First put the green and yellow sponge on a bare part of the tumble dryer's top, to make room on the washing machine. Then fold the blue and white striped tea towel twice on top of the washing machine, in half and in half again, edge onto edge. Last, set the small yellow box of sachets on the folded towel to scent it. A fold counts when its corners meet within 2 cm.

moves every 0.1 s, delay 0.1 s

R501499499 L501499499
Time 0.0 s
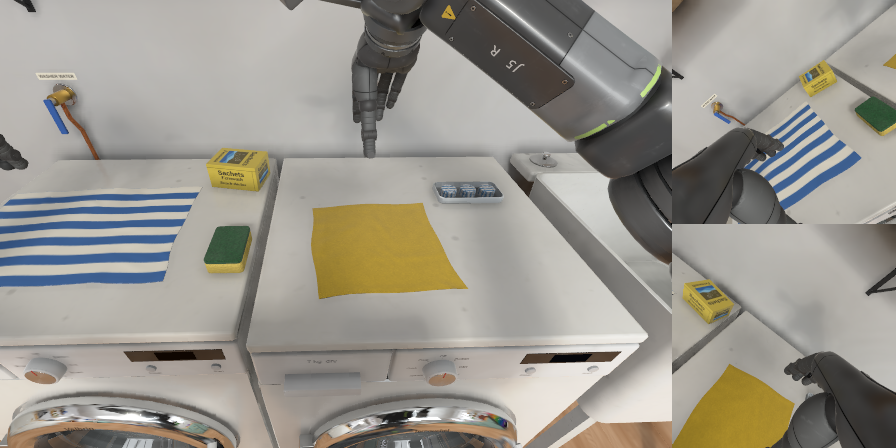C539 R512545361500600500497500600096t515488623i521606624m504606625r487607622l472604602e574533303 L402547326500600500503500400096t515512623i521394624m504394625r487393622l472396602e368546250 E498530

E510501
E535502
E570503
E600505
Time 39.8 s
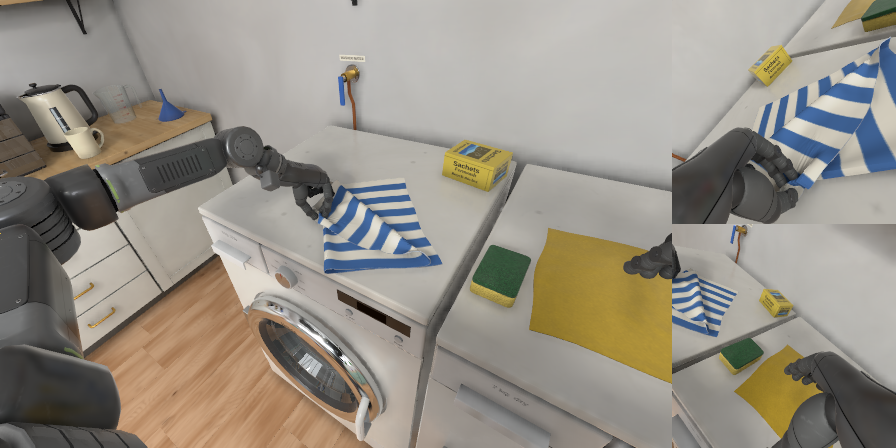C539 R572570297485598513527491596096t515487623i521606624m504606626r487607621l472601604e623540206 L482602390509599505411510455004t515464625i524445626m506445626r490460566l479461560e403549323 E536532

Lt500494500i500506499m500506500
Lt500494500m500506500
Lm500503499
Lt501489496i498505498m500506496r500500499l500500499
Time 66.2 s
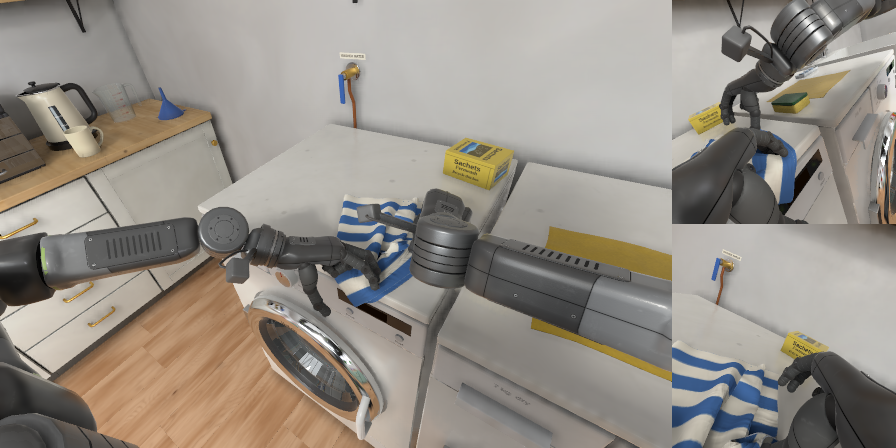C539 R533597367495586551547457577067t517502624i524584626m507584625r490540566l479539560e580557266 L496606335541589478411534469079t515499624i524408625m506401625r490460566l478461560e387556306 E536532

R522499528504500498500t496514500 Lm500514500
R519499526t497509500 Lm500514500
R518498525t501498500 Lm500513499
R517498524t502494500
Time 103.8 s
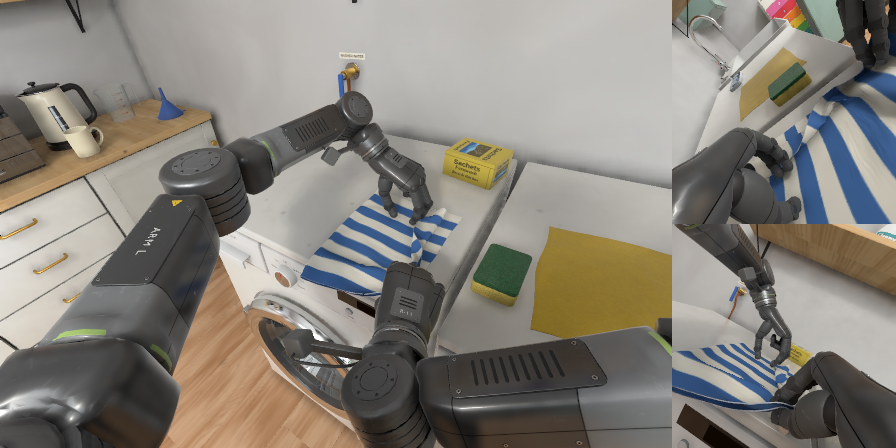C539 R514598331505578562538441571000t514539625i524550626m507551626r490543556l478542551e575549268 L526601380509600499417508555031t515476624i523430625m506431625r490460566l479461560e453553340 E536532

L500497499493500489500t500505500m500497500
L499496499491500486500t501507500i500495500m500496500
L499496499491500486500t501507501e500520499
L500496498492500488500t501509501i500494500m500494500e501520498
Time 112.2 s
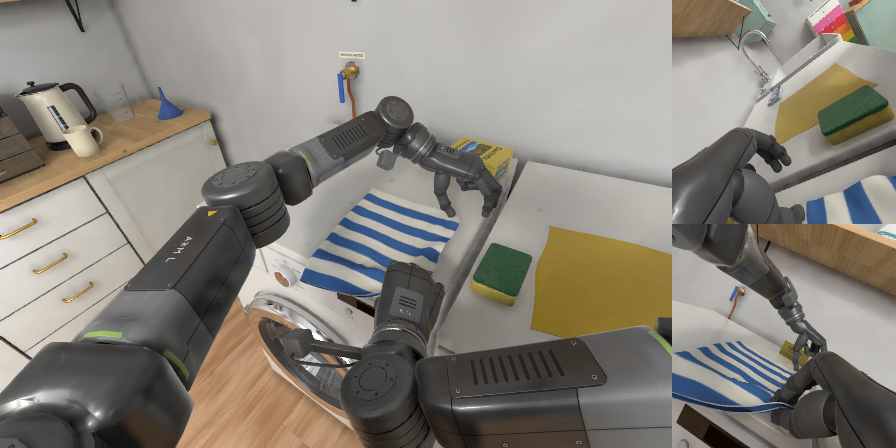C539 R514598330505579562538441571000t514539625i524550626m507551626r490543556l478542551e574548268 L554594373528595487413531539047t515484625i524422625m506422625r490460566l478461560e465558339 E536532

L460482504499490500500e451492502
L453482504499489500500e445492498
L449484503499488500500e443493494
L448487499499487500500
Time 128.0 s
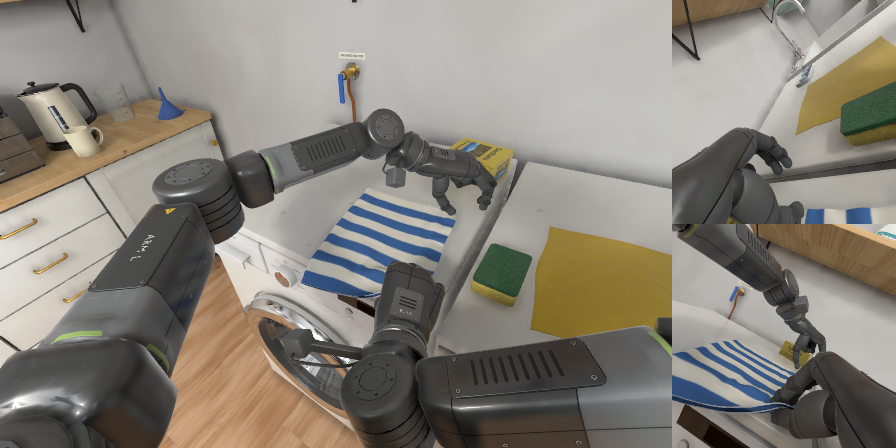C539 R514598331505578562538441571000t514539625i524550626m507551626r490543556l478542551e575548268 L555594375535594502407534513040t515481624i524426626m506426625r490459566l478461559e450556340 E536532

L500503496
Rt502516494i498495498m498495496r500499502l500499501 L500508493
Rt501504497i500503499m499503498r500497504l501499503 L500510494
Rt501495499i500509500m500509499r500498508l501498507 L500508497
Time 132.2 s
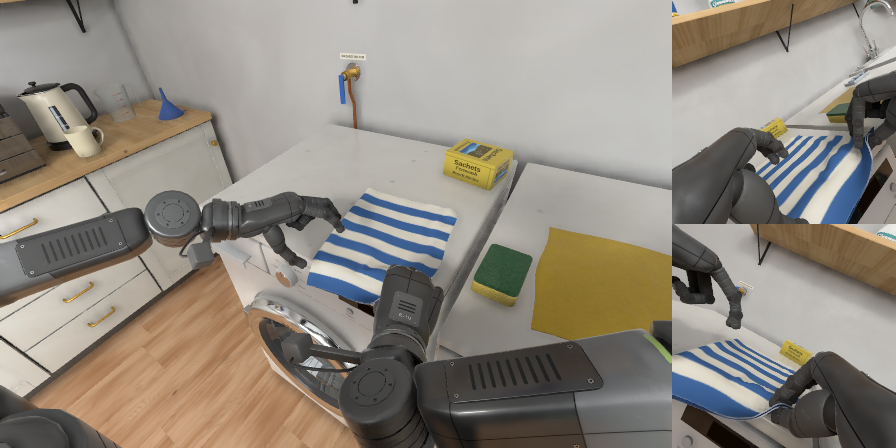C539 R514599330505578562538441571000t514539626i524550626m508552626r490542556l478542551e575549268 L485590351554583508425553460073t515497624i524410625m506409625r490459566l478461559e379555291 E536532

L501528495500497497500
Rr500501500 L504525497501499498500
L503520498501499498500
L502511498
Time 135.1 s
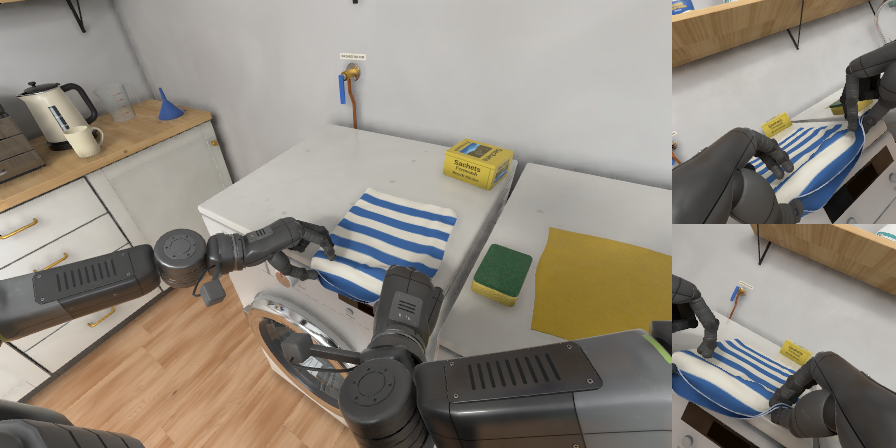C539 R514599330505578562538441571000t514539626i524550626m508552626r490543556l478542551e575549268 L485601350560579513433559455029t515478625i524433625m506433625r490459566l478461559e378562289 E536532

L499498498t500495500i500504500m500505500
L499498498t500495500i500504500m500505500
L499498498t500495500i500504500m500505500
L499498498t500495500i500505500m500505500
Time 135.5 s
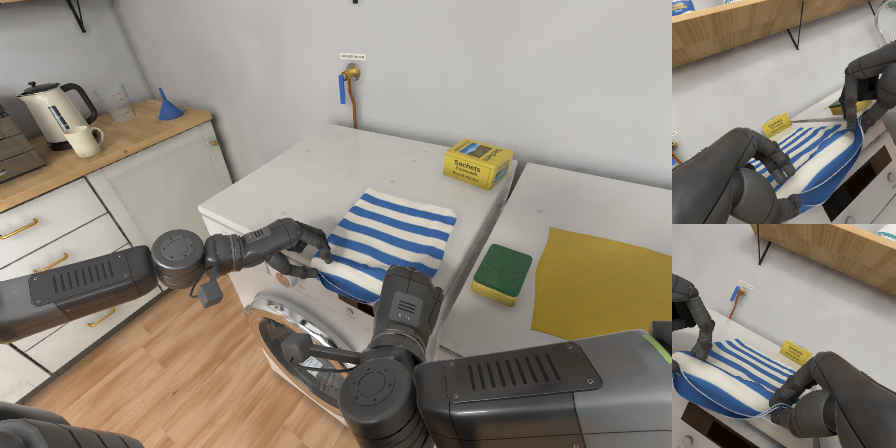C539 R514599330505578562538441571000t514539626i524550626m508552626r490543556l478542551e575549268 L484600350560579513433559455018t516472625i524438625m506440625r490459566l478461559e378562288 E536532

L499498498t499495500i500505500m500505500
L499498498t499495500i500505500m500505500
L499498499t500494500i500505500m500505500
L499498499t500494500i500505500m500505500
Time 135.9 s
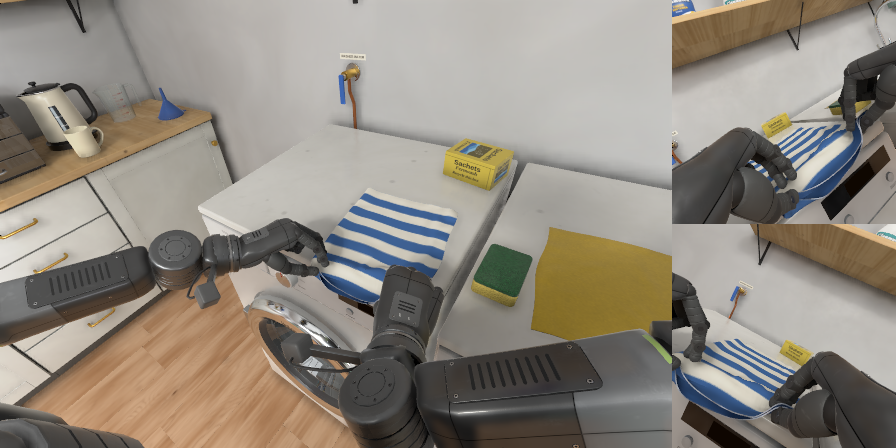C539 R514599330505578562538441571000t514539626i524550626m508552626r490543556l478542551e575549268 L483600349560579513433559455006t515466625i524444625m506446625r490459566l478461559e378562288 E536532

Lt500494500i500505500m500505500
L500498499t500494500i500505500m500505500
Lt500494500i500505499
L500497500t500493499
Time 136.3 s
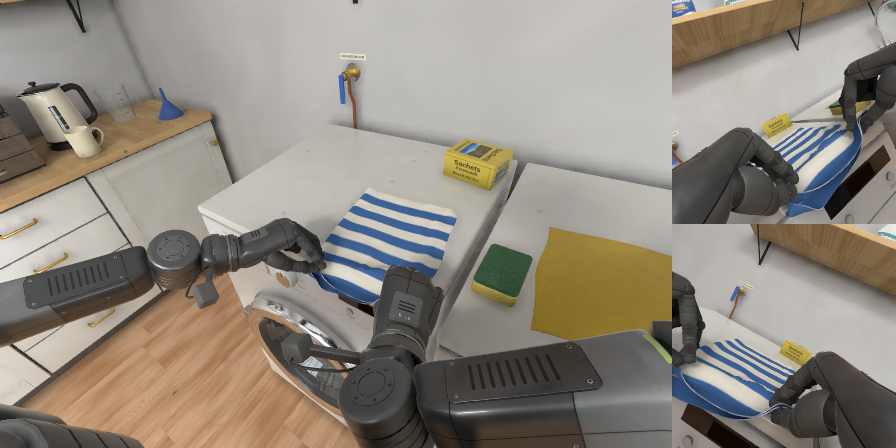C539 R514599330505578562538441571000t514539626i524550626m508552626r490543556l478542551e575549268 L483600350560579513433559455000t515460625i524450626m506451626r490459566l478461559e377562287 E536532

L501497500i500501500
R501498499 L501496500t500491497i499504499m499505498r500500499
R502493501499500501500e504503499 L502492502499499500500t501486494i497507497m499508495r500500497l501500498
R504486505499500502500e509506497 L503486505498499501500t502480492i496509496m499511494
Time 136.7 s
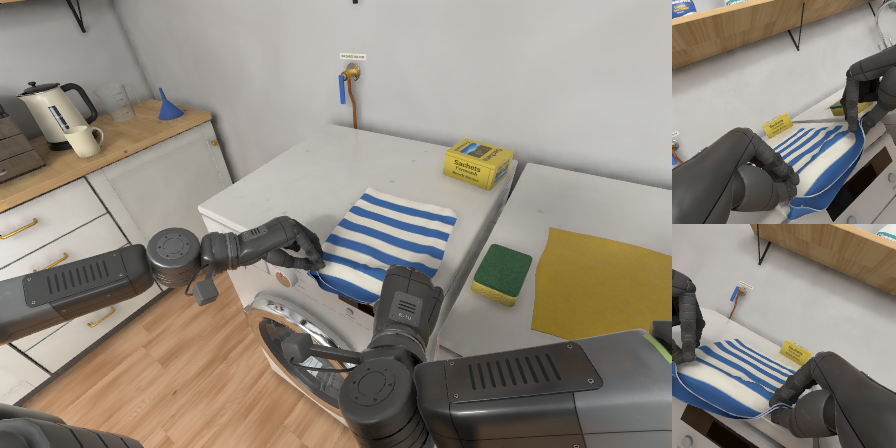C539 R514599330505579562538441572000t514539626i524550626m508552626r490543556l478542551e575549268 L483599350560579513433559455000t515459625i524451625m506451627r490459566l478461559e378562287 E536532

R506480508498499503500e515507494 L505480510497498503500i497509496r500500497l501500497
R508477511497499504500e516506493 L506476514496497504500r500500497
R510477514495498506500e517508492 L508476516494497504500t499499499i500498500m498497499r500500497l500500498
R509479514495498506500e514509493 L508478517493497504500t499500499r500499499l500499499
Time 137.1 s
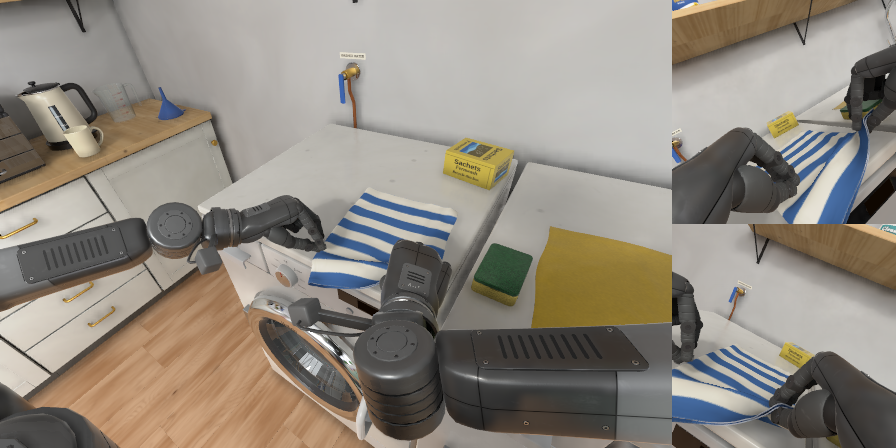C539 R516591334501581558540446574000t514539626i524550626m508552626r490543556l478542551e580551266 L484591355556582511432553450000t516458625i525452625m508452626r490460562l479461556e379554292 E536532

R506485509497499504500e507506496 L506484511m498497500r500500502l500500501
Re502503499 L502492504t500495498i499502499m499501499
R500498499 L500497499500499500500r500500501e499496499
Lm500502499r500499499l500500499
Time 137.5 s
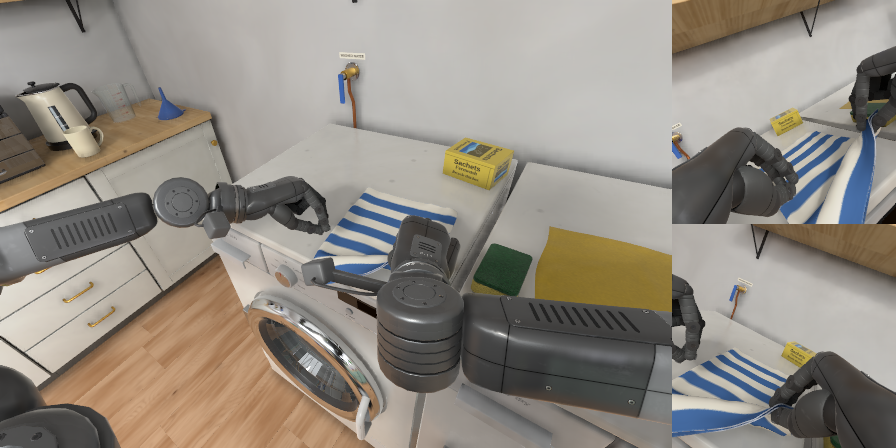C539 R518586337496584555541452577000t514539626i524550626m508552626r490543556l478542551e584554264 L486587359554584508432549446000t515458624i524449625m506449625r490460563l479461557e381550296 E536532

Lt501495499r500499498
hold
hold
hold
Ll500499499
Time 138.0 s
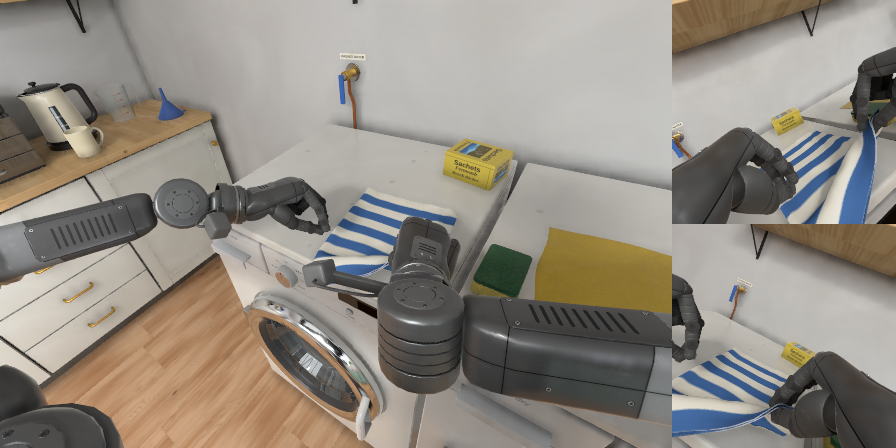C539 R518587337496583555541451577000t514539626i524550626m508552626r490543556l478542551e584554264 L486587359553584508432548445000t515457624i524449625m506449625r490459561l479460556e381550297 E536532

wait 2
R499500498 L501500497t501499499i500499500m500499500l501500500
R498501496501500499500 L501501496501500499500t500513501i503486502m501487501r499500502l500500502
R496504494501500498500 L499502494t500528501i501475502m501476501
R493505493502500498500 L498503492502501499500t500532500i500475500m500475500
R492507492502501497500 L498504489502501499500t500522499i498486499m500482499r500500502l500500502
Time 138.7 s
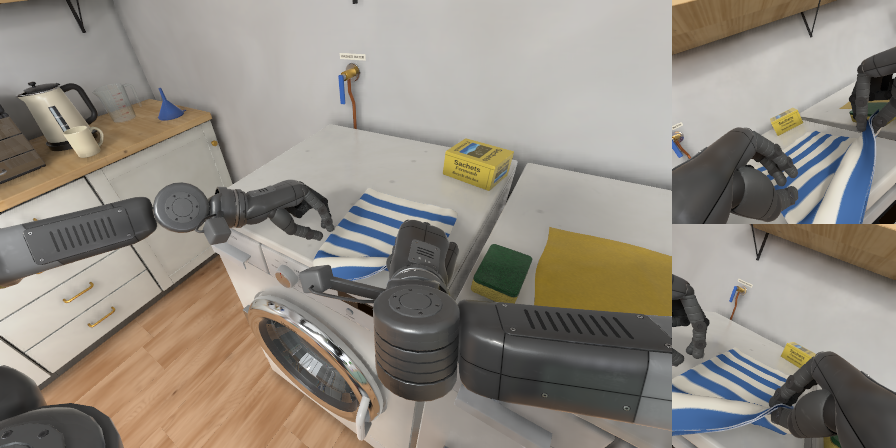C539 R517588336497583556541450576000t514539626i524550626m508552626r490543556l478542551e583554264 L486588358554584508432549445018t515469625i526436627m506437626r490459562l478460556e381550296 E536532

R491508491503501497500 L498506488503501499500i498489498m500488499
R491509491503501497500e487499507 L498507487503501498500i499493499r500500502
R491509491503501497500e485492508 L497508486503502498500
R492507492503501497500e485489507 L497509485502502498500r500501501l501501501
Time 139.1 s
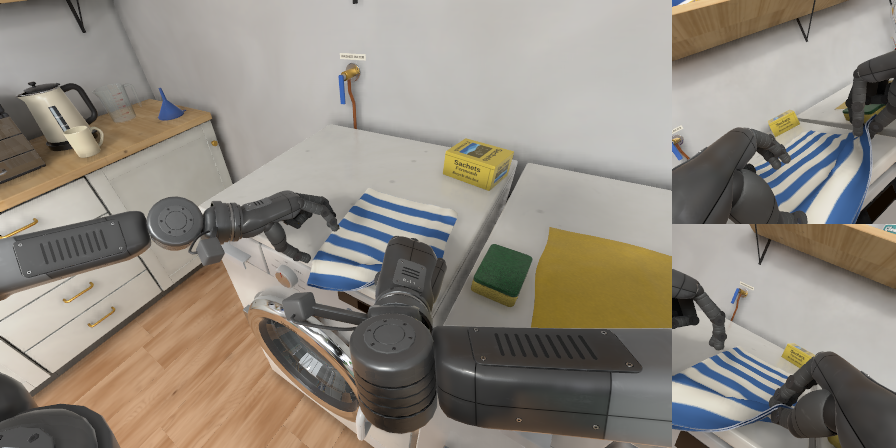C539 R514591334500581558539446574000t514539626i524550626m508552626r490543556l478542551e579555266 L485590354556582510432552448057t515490624i524419626m506418625r490459564l478460558e379551292 E536532

R493505493502501497500e487491505 L498509486502502498500
R495504494501501498500e489494504 L499510486503502499500r500501501
R498503496501501499500e493497503 L499510486503501499500
L499510488502501499500
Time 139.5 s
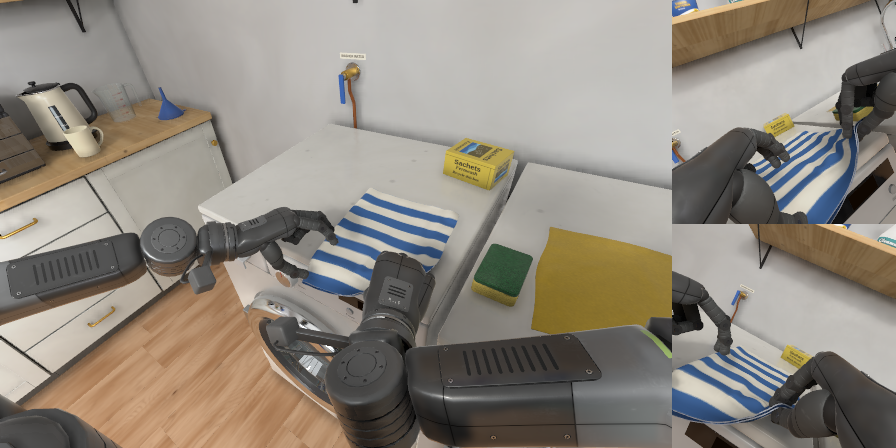C539 R511594331505579561538442572000t514539626i524550626m508552626r490543556l478542551e574551269 L483595348559580512433556452060t515491624i524416625m506416625r490460566l479461559e377555287 E536532

L500510490501501499500
L501509492501501499500
L502508493
L503508495
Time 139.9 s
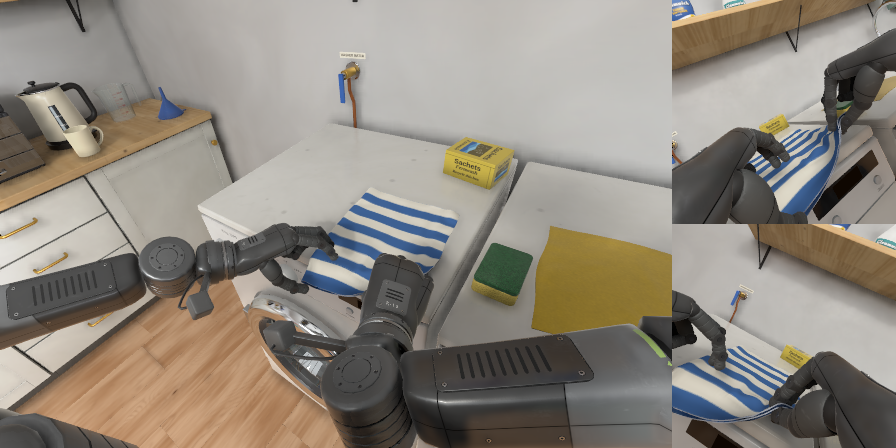C539 R510594330506578562538441571000t514539626i524550626m508552626r490543556l478542551e573551269 L483599344560579513433559455060t515491624i524416625m506416625r490460566l479461559e376560284 E536532

L504507496
L504506497
L503504497
L502503498
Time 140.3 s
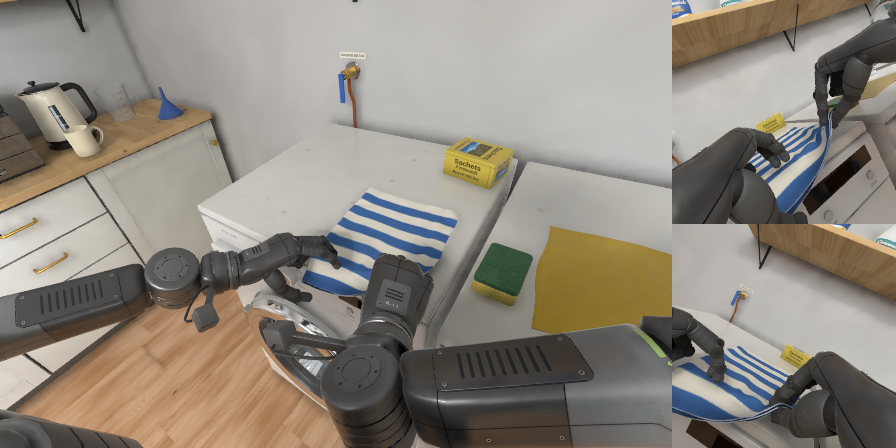C539 R510594331505579562538441571000t514539626i524550626m508552626r490543556l478542551e573551269 L484603342560579513433559455060t515491624i524416625m506416625r490460566l479461559e376562284 E536532

hold
hold
hold
L503500507
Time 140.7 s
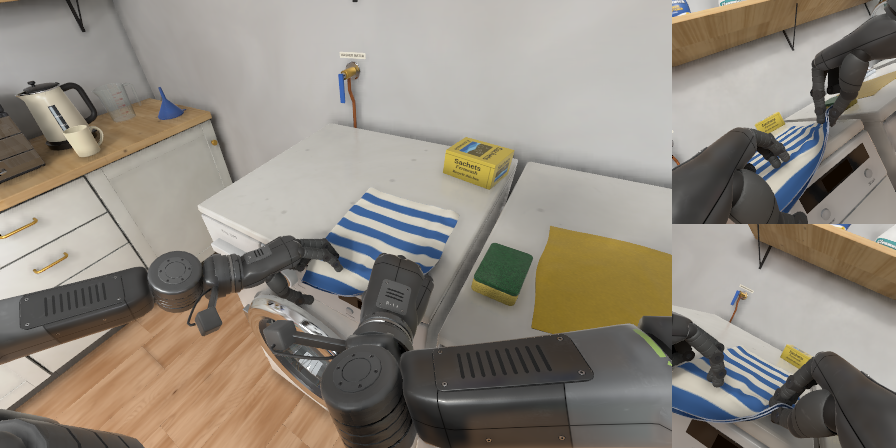C539 R510594331505579562538441571000t514539626i524550626m508552626r490543556l478542551e573551269 L485604342560579513433559455060t515491624i524416625m506416625r490460566l479461559e377563284 E536532

L506500514
L508499517
L508498514t500496500i500503500m500503500
L506496510t500491500i500509500m500508500
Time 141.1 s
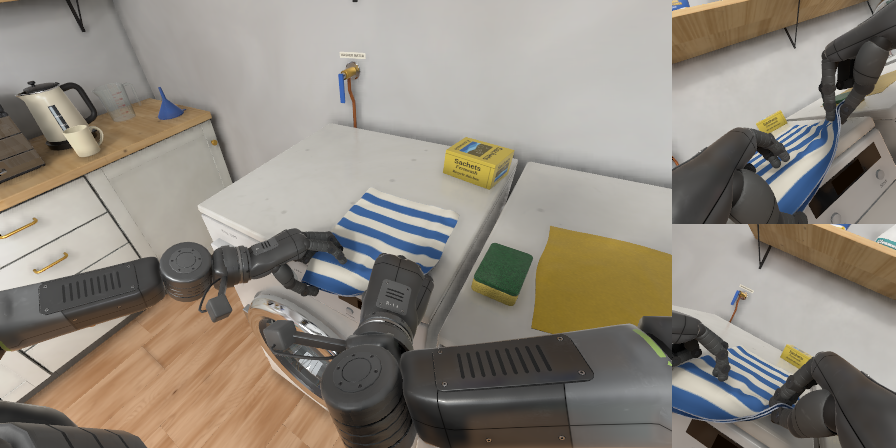C539 R510594331506579562538441571000t514539626i524550626m508552626r490543556l478542551e573551269 L487604348560579513433559455060t515491624i524416625m506416625r490460566l479461559e378563289 E536532

L504495506t500487500i500512500m500512500
L503494503t500489500i500512500m500512500
L501494502t500491500i500505500m500505500
L500494500t500498500i500505500m500505500
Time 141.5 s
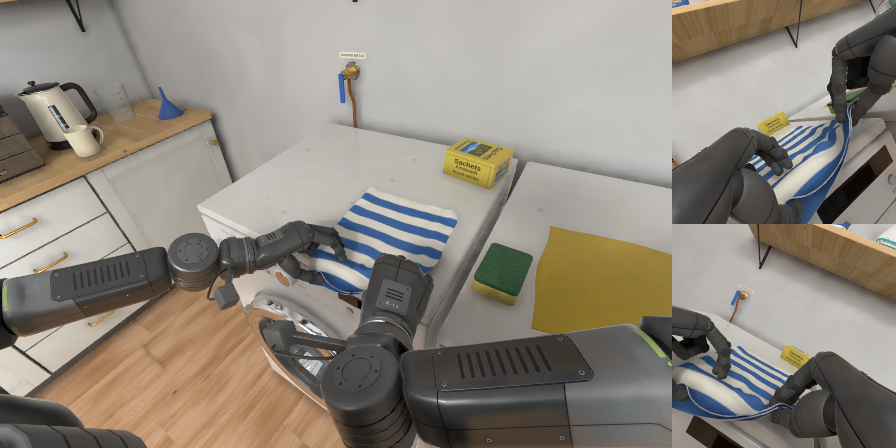C539 R510594331505579562538441571000t514539626i524550626m508552626r490543556l478542551e573551269 L488603351560579513433559455034t515478624i524429625m506429625r490460566l479461559e380562293 E536532

L500495499t500498500
L500495499i500501500m500501500
L499495499t500493499i500503499m500503499r500500499l500500499
L498496498t500499500i500501500m500501500r501500500l500500501
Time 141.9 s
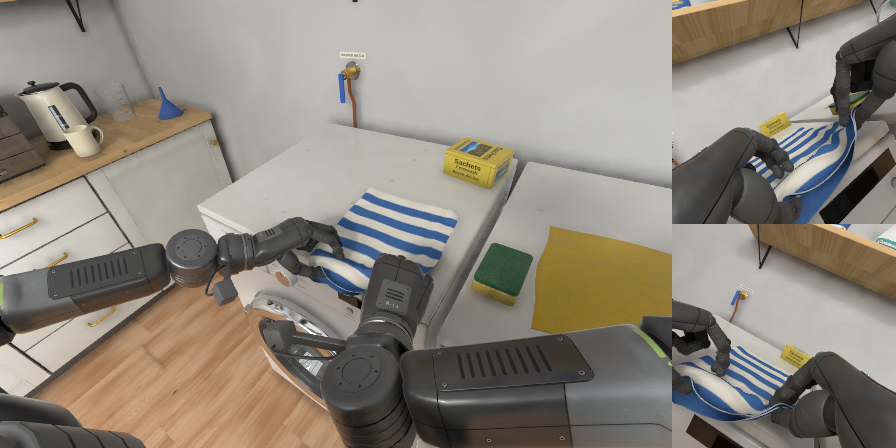C539 R510594331505579562538441571000t514539626i524550626m508552626r490543556l478542551e573551269 L488601351560579513433559455029t515475624i524432625m506432625r490460566l479461559e380561293 E536532

L498497497t500495499i500503500m500503499r500500499l500500499
L499498497t500494499i499504500m500504499r500500497l501500497
L499498497t500495499l501500497
L499498498t500498500i500502500m500502500r500500497l501500497
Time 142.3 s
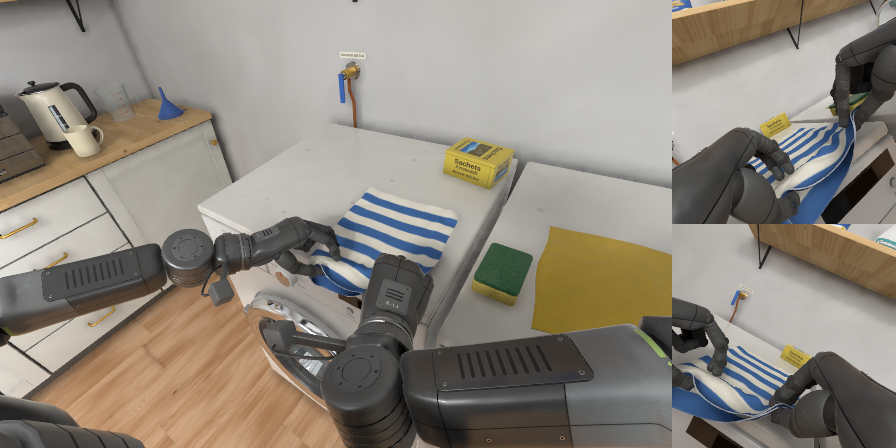C539 R510594331505579562538441571000t514539626i524550626m508552626r490543556l478542551e573551269 L487601350560579513433559455018t515469623i523436625m506436624r490460564l479461557e379561292 E536532

Lr500500497
Lt500502501r500499498l500499498
Ll500499500
Lr500499501l500500501
L499500496t499509502i501491502m500491502r500500502
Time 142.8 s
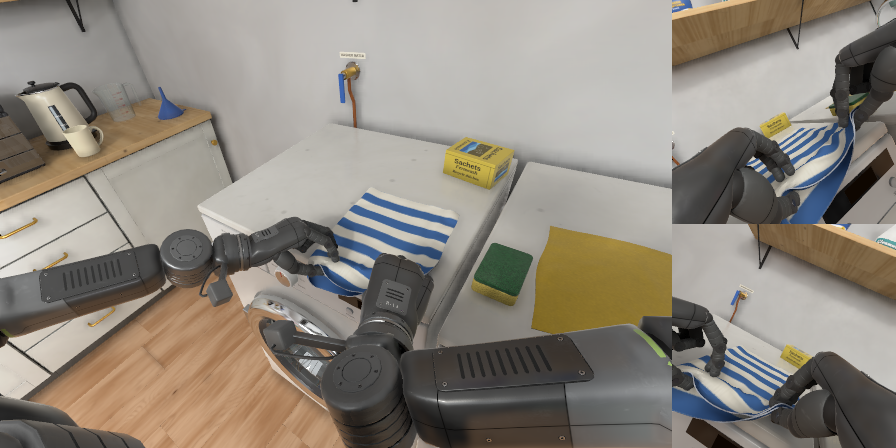C539 R510594331505579562538441571000t514539626i524550626m508552626r490543556l478542551e573551269 L487601350560579513433559455018t515470624i523437625m506437624r490459561l479460555e379561291 E536532

L498502493t499525502i501475502m500476503l500500502
L497502491t500533500i500470501m500472502r500501503l500500503
L496501491t500527498i499473498m500474499r500501503l500500502
L495501490m500484498r500500502l500500502
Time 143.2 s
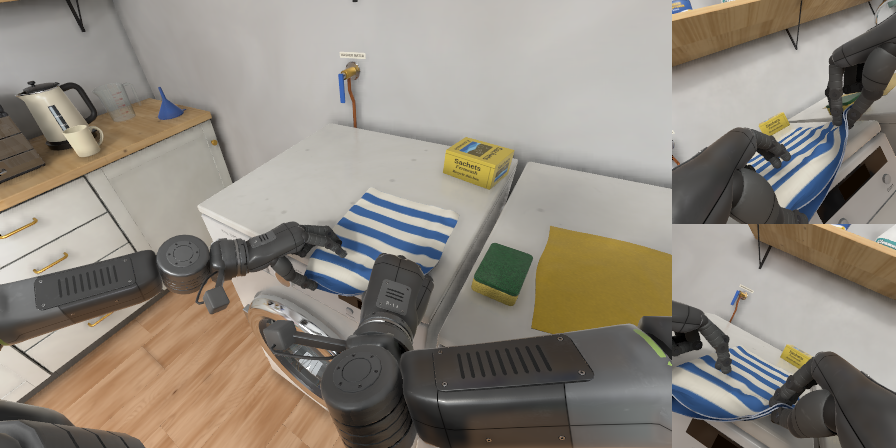C539 R510594331505579562538441571000t514539626i524550626m508552626r490543556l478542551e573551269 L486602348560579513433559455072t515497626i524410627m507411627r490460564l479460558e378562289 E536532

L496501490r500500502
L496501492l500501501
L497500494
L499500495
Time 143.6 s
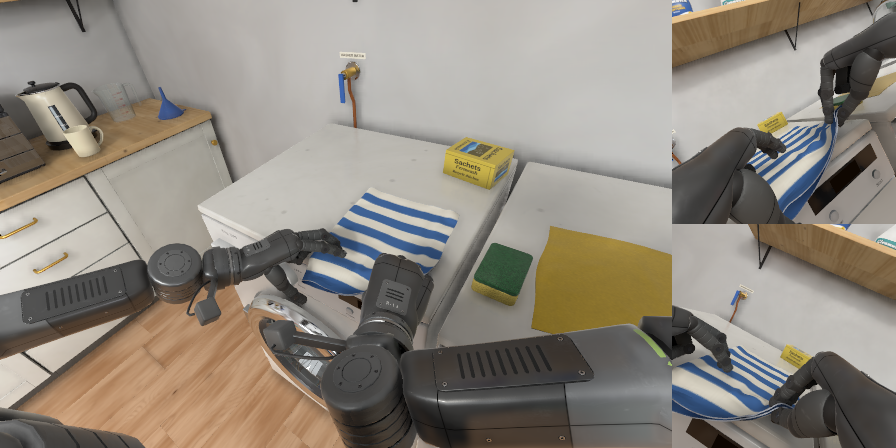C539 R510594331505579562538441571000t514539626i524550626m508552626r490543556l478542551e573551269 L484603345560579513433559455092t515507624i523400625m507400625r490460566l478461559e377563285 E536532

L500500496
L501501498
L501501499
L502501500
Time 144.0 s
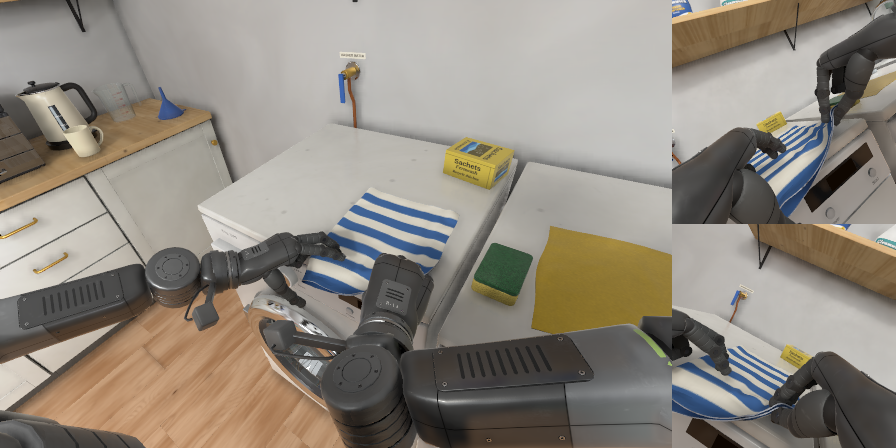C539 R510594331505579562538441571000t514539626i524550626m508552626r490543556l478542551e573551269 L484603344560579513433559455092t515507624i523400625m507400625r490460566l478461559e376564284 E536532

L503500500
L503500500
L503500500
L503501501
